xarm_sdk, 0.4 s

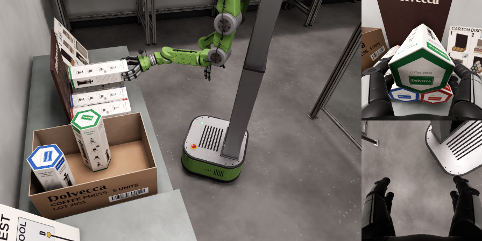R 125 -292 630, -39 -10 -92, 52 79 -31, 126, tips 18 -74 147, 18 74 147, -18 74 147, -18 -74 147. L 549 288 932, 81 55 -22, 57 -82 5, 99, tips 18 58 148, 18 -57 147, -18 -58 147, -18 57 147. Base. Camera -63 1390 1821, 17 -68 -72, -96 -29 5
right.set_servo_cartesian([125.4, -292.4, 630.4, -161.3, -14.8, 141.7])
right.set_gripper_position(850)
right.move_thumb(18.4, -73.9, 146.7)
right.move_index(18.4, 73.7, 146.7)
right.move_middle(-18.4, 73.7, 146.7)
right.move_ring(-18.4, -73.7, 146.7)
left.set_servo_cartesian([549.3, 287.6, 931.9, 168.1, -77.3, 46.6])
left.set_gripper_position(668)
left.move_thumb(17.8, 57.6, 147.8)
left.move_index(18.4, -57.5, 147.3)
left.move_middle(-18.4, -57.9, 147.0)
left.move_ring(-18.4, 56.9, 147.0)
base.move(0.0, 0.0, 0.0)

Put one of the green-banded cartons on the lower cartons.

right.set_servo_cartesian([125.1, -292.3, 630.5, -161.3, -14.7, 141.7])
right.move_index(18.4, 73.6, 146.7)
right.move_middle(-18.4, 73.6, 146.7)
right.move_ring(-18.4, -73.6, 146.7)
left.set_servo_cartesian([555.1, 286.4, 929.8, 179.2, -77.2, 34.3])
left.set_gripper_position(569)
left.move_thumb(17.9, 34.2, 147.6)
left.move_index(18.4, -15.2, 143.8)
left.move_middle(-18.4, -16.3, 144.2)
left.move_ring(-18.4, 17.7, 144.1)
base.move(-0.1, -0.1, 0.0)
